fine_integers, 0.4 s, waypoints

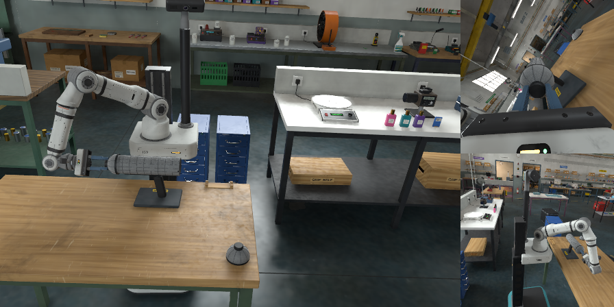R 432 -163 176, 5 100 0, 62 -3 -78, 32. Base. Camera 1782 263 948, -88 7 -47, 5 100 5
43247,-16268,17557,-15212,-4884,-5698,3233,0,0,0

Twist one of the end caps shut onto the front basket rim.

43158,-16188,17540,-15516,-2804,-3698,26,1,0,5
